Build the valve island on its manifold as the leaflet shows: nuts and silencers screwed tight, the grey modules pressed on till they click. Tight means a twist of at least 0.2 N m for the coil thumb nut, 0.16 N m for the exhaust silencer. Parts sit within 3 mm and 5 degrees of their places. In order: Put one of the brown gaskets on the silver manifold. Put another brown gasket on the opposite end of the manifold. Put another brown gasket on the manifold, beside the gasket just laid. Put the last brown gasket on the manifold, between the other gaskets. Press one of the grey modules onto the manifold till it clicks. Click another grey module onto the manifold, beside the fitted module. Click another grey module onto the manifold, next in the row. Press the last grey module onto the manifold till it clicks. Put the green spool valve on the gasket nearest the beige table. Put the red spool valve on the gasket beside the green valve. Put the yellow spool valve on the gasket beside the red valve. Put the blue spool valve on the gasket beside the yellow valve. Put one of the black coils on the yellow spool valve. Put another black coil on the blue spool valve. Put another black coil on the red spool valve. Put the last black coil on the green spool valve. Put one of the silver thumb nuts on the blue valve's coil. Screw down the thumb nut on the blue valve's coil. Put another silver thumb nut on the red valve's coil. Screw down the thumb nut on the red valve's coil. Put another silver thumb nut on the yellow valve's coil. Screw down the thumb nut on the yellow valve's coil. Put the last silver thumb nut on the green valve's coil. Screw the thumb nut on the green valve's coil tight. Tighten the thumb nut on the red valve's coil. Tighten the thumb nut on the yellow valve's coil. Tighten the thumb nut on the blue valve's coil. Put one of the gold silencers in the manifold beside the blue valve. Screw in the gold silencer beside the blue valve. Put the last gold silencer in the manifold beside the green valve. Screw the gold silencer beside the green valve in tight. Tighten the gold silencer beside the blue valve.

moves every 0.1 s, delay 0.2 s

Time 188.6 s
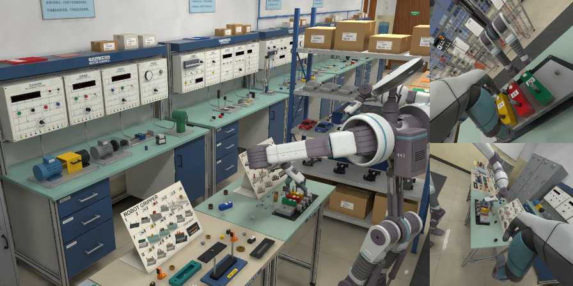C520 R713696881500600500407500463022t524529633i525588635m509554592e824644826 L617772797513597519417500556061t521498653i521387654m509445587e548682709

L499489500
L493484499
L485478498500499500500t500501500i500499500
L473472496499497500500t500504500i500496500e491482484
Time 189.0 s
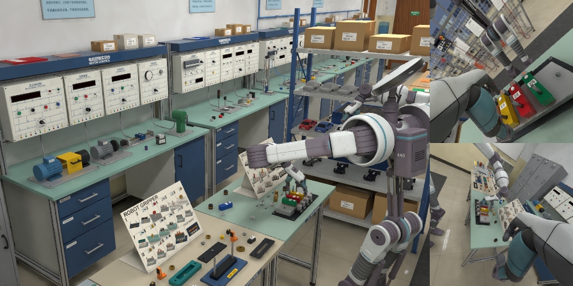C520 R713696881500600500407500463022t524529633i525588635m509554592e824644826 L617769797513597519417500556061t521497653i521387654m509445593e548681709

L461470494498493501500e490479478
L450475493498489501500e490481472
L443484491497486501500e492486469
L439493491497484501500e493490470
